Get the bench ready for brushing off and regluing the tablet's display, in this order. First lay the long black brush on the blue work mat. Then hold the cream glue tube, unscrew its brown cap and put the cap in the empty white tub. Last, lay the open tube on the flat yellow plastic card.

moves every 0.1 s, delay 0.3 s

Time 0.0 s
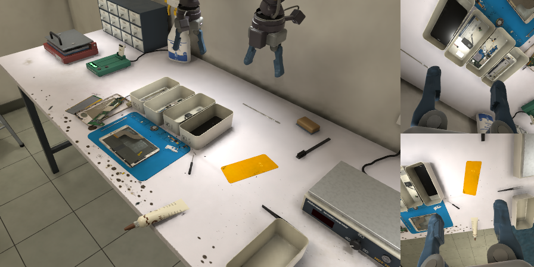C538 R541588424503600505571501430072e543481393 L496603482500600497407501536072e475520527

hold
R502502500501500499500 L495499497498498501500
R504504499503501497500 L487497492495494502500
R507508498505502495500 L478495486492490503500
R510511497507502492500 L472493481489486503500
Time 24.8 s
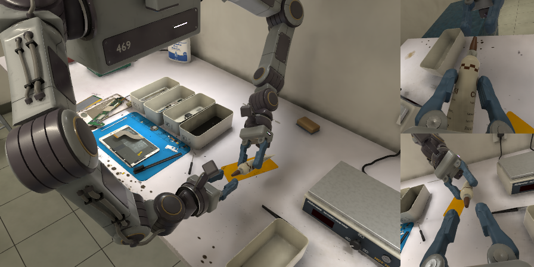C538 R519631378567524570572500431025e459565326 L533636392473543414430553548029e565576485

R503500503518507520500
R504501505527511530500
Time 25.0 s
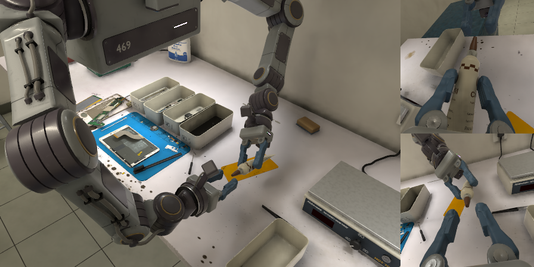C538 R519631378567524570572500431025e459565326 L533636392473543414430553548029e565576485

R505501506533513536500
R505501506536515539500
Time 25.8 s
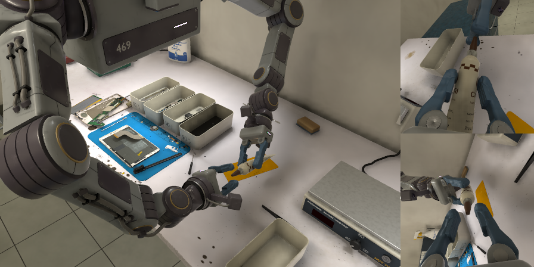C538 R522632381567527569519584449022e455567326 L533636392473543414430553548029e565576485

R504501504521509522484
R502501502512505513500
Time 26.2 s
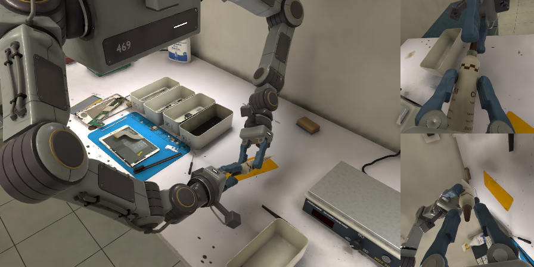C538 R525633384567527569475596486020e454571327 L533636392473543414430553548029e565576485

L500500500
hold
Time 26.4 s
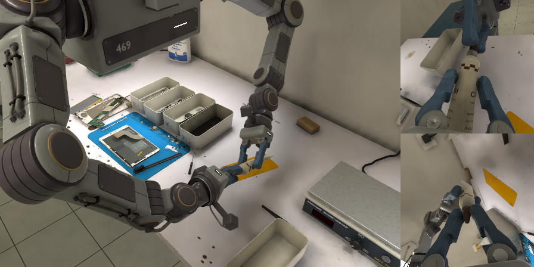C538 R525633384567527569468594494010e453571327 L533637392473543414430553548029e565576485

hold
hold
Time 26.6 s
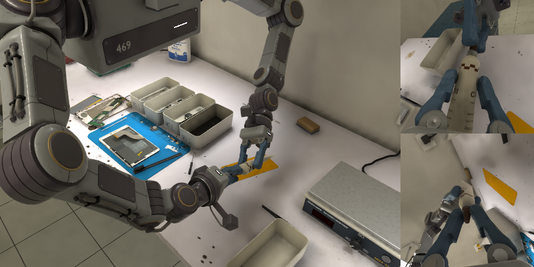C538 R525633384567527569467594494010e453571327 L533637392473543414430553548029e565576485

R500500500491497490500 L500500500502501502500
R500500500481493480500 L500500500504502504500e501499500
R500500500469487468500 L500500500506503506500
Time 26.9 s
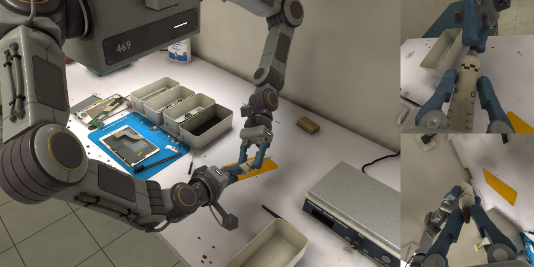C538 R525633384567528569467594494009e453571327 L533637392473543414430553548029e565576485

R500499500462484461500 L500500500508503508500
R500499500458482457500 L500500500509503508500
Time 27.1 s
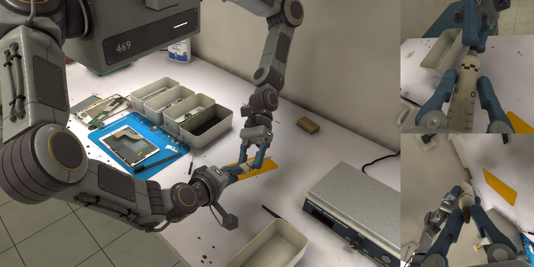C538 R525633384567527569470595491009e453571327 L533637392472543414430552549029e565576485

R500500500457482456500 L501500500509503509500
R500500500456481455500 L501500500509503509500
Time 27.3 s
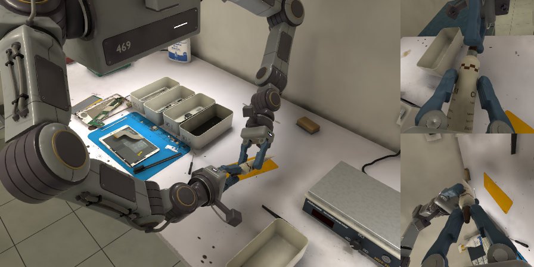C538 R525633384567527569495594467009e456570327 L533637392468546417429547553029e566575484

R500500500456481455500 L500500500509504509500
R500500500456481455500 L500500500509503509500
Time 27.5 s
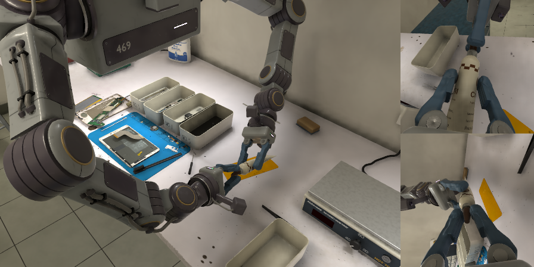C538 R525633384567527569517585450009e457569327 L533637392465548419428541555029e566574484

R500500500456481455500e518493506 L500500500508503509500
R500500500456482455500 L500500500508503509500
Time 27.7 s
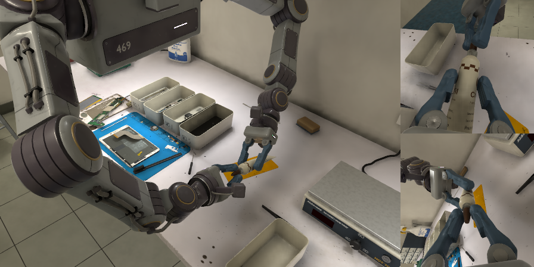C538 R525633384567527569544560433009e460568328 L533637392461550423427534559029e567573483

R500500500456482455500 L501500500509504509500
R500500500456481455500 L501500500509503508500
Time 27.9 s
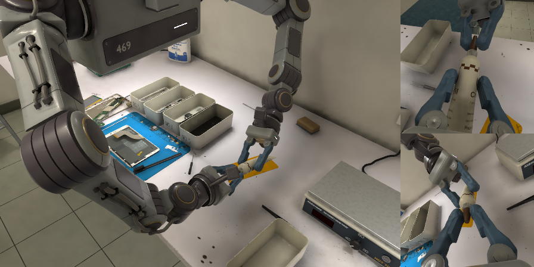C538 R525633384567527569568516428009e464566329 L533637392455552428426524563029e568572480

R499500500456481455500 L500500500509503508500
R499500500456481455500 L500500500508503509500
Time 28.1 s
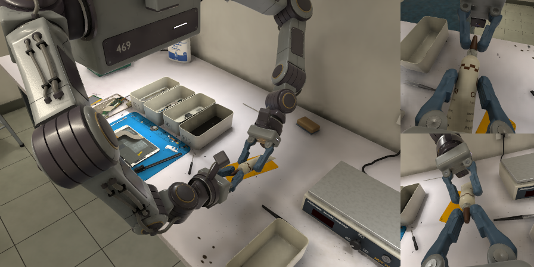C538 R525633384567528569574477437009e467565330 L533637392450553431427517566029e569571478

R499500500456481455500 L501500500509503509500
R500500500456481455500 L501500499509503509500
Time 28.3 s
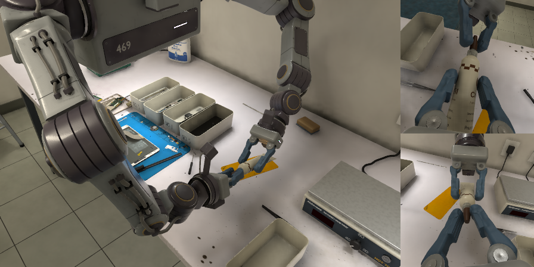C538 R525633384567528569569441457009e470564331 L533637392446554436428509569029e570571476

R500500500456481455500 L501500499509503509500
R499500500456482455500 L501499499508503509500
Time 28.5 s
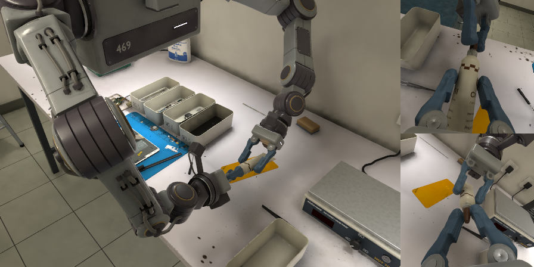C538 R525633384567528569552416484009e472564333 L533637392441554440429502571029e570570474

R499500500456482455500 L501499500508502509500
R499500500456481455500 L501499500508502508500
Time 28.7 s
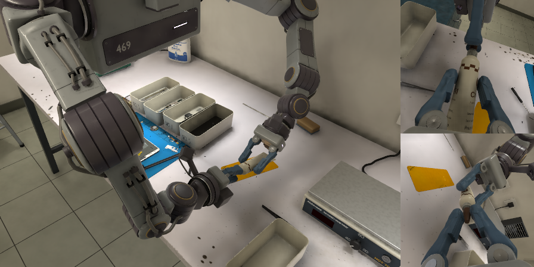C538 R525633384567528569533406506009e473564334 L533637392438554443431496572029e570570472

R499500500456481455500e506499505 L501500500509503508500
R499500500456481455500e500501500 L501500500509503509500
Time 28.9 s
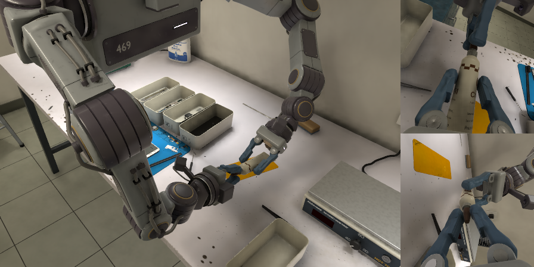C538 R525633384567528569504406534009e475563335 L533637392434554448433488573029e571570470

R499500500456482455500 L500500499509503509500
R499500500456482455500e500500500 L500500500509503509500
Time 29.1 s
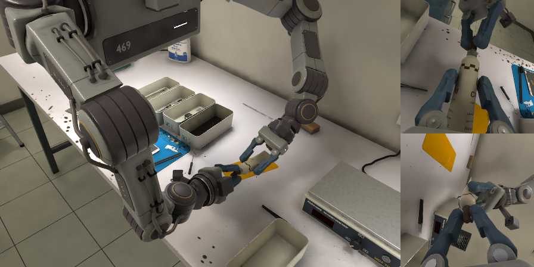C538 R525633384567528569474422557009e478563337 L533636392430553452435480573029e571570467

R500500500456482455500e500500500 L500500500509503508500
R500500500456482455500e499500499 L501500500509503508500
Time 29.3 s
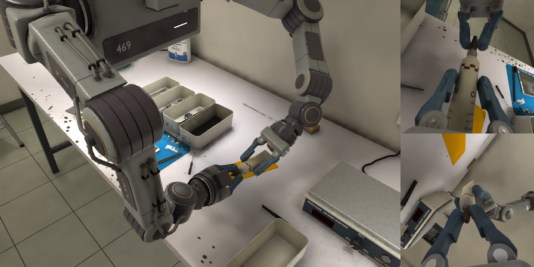C538 R525633384567528569449451570009e478563337 L533636392426551456438473573029e571570464

R499500499457482456500e499500499 L500500499508504508500
R499500500462484461500e497501498 L500500500507503508500
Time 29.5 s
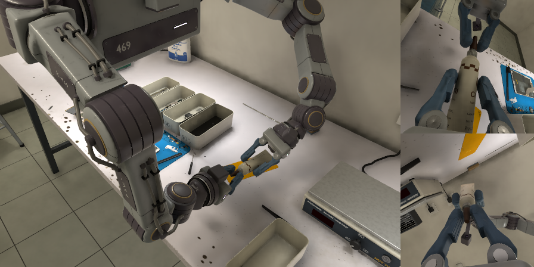C538 R525633384567528569432487572009e478563338 L533636392422549461441465573029e571570461

R500500499469487468500 L500500500506503506500
R499500499481492480500 L500500500504501504500
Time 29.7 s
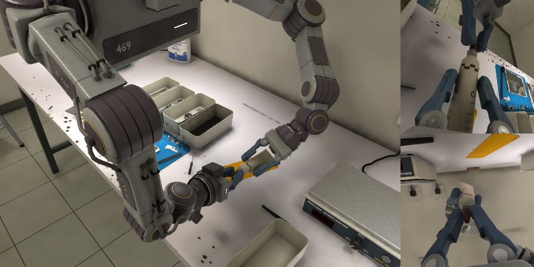C538 R525633384567528568426526562009e478563337 L533636392419547465444458572029e570570458

R498499498
R498499498
